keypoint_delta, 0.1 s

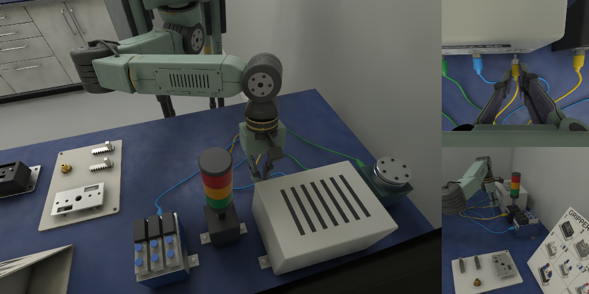R 76 473 289, 5 97 -24, -98 0 -21, 13. Base. Camera 1394, -3 77 63, 100 4 0

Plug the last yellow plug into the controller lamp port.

R502500491489500498513500503 B500500500
